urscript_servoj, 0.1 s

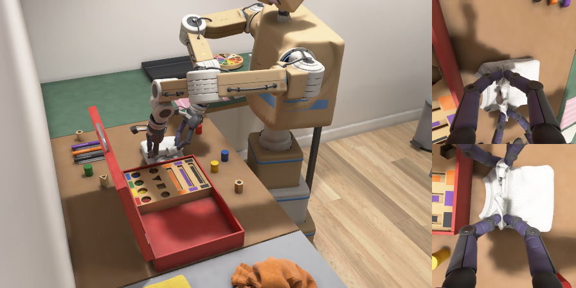R joints 93 -15 -114 94 -68 -30 -87, 385 29 53, 47 13 -87, 27 -96 0, 2, tips 0 -13 145, 0 5 147. L joints 95 11 -117 80 -43 2 -93, 487 61 57, 22 -31 -92, 22 -91 36, 0, tips 0 7 146, 0 -10 146. Torso joints 502. Base. Camera 443 1320 905, -13 -82 -55, -99 15 1
servoj([1.6171, -0.2629, -1.9815, 1.6352, -1.1876, -0.5161, -1.5102]) # right
rq_move(252) # right
set_thumb([0.000, -0.013, 0.145]) # right
set_index([0.000, 0.005, 0.147]) # right
servoj([1.6556, 0.1928, -2.0339, 1.3976, -0.7560, 0.0288, -1.6290]) # left
rq_move(255) # left
set_thumb([0.000, 0.007, 0.146]) # left
set_index([0.000, -0.010, 0.146]) # left
set_torso([0.502])
set_base([0.000, 0.000, 0.0000])

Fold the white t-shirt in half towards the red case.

servoj([1.6092, -0.2616, -1.9845, 1.6266, -1.1745, -0.5152, -1.5207]) # right
rq_move(255) # right
set_thumb([0.000, 0.001, 0.139]) # right
set_index([0.000, -0.020, 0.132]) # right
servoj([1.6549, 0.1840, -2.0387, 1.3859, -0.7648, 0.0375, -1.6298]) # left
set_thumb([0.000, -0.010, 0.138]) # left
set_index([0.000, 0.013, 0.134]) # left
set_base([0.000, 0.000, 0.0002])
